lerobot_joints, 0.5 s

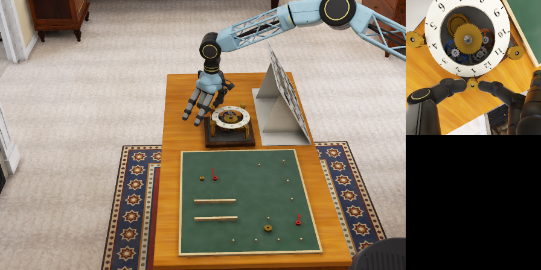R joints 27 71 33 55 -35 63 -59, 918 -208 91, 0 0 -100, 48 88 0, 22, tips 0 -25 157, 30 123 158, 0 20 160, -30 123 158. Torso joints 605. Camera 600 1388 1205, 17 -78 -61, -98 -21 -1
{"j1.pos": 27.5, "j2.pos": 70.5, "j3.pos": 32.9, "j4.pos": 54.8, "j5.pos": -35.0, "j6.pos": 63.4, "j7.pos": -59.0, "grip.pos": 14, "thumb_x.pos": 0.0, "thumb_y.pos": -25.4, "thumb_z.pos": 157.4, "index_x.pos": 30.3, "index_y.pos": 123.4, "index_z.pos": 158.1, "middle_x.pos": 0.0, "middle_y.pos": 19.7, "middle_z.pos": 159.7, "ring_x.pos": -30.3, "ring_y.pos": 123.3, "ring_z.pos": 158.0, "t1.pos": 605.2}

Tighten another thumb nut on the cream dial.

{"j1.pos": 25.9, "j2.pos": 69.5, "j3.pos": 28.7, "j4.pos": 54.9, "j5.pos": -30.6, "j6.pos": 62.3, "j7.pos": -33.7, "grip.pos": 3, "thumb_x.pos": 0.0, "thumb_y.pos": -19.0, "thumb_z.pos": 155.2, "index_x.pos": 30.3, "index_y.pos": 107.9, "index_z.pos": 169.7, "middle_x.pos": 0.0, "middle_y.pos": 10.7, "middle_z.pos": 155.7, "ring_x.pos": -30.3, "ring_y.pos": 108.0, "ring_z.pos": 169.4, "t1.pos": 603.6}
